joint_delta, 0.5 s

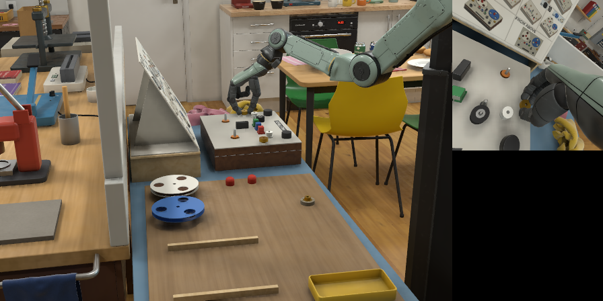R joints 109 38 66 22 -74 -37, -60 -697 94, 0 0 -100, 31 -95 0, 16, tips 19 38 148, 30 74 150, 8 73 150, -13 48 76. Torso joints 720. Base. Camera 1725 138 656, -84 -43 -34, -45 89 -2

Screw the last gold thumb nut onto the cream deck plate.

R429449591227529952485t502519494i498491497m499491496r500501495 B500500500
